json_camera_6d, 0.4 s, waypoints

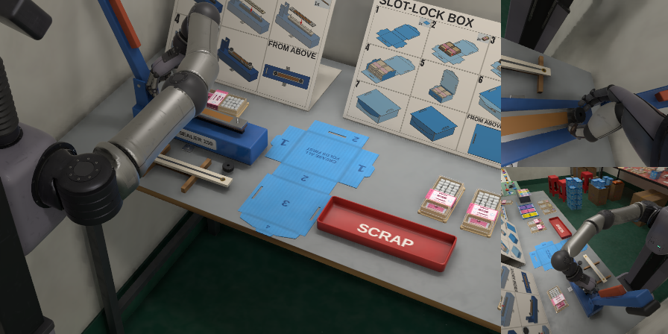R -186 -166 1911, 3 75 67, -97 19 -16, 33, tips 12 16 104, 20 62 105, 6 62 105, -8 34 55. Camera 1239, -3 -75 -67
{"arm": {"position": [-0.186, -0.166, 1.911], "rotation": [0.246, 0.639, -0.729, -0.969, 0.186, -0.163], "gripper": 0.033, "thumb": [0.012, 0.016, 0.104], "index": [0.020, 0.062, 0.105], "middle": [0.006, 0.062, 0.105], "ring": [-0.008, 0.034, 0.055]}}

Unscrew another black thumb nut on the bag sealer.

{"arm": {"position": [-0.185, -0.168, 1.909], "rotation": [-0.288, 0.645, -0.707, -0.957, -0.173, 0.232], "gripper": 0.033, "thumb": [0.012, 0.016, 0.104], "index": [0.020, 0.062, 0.105], "middle": [0.006, 0.062, 0.105], "ring": [-0.008, 0.034, 0.055]}}
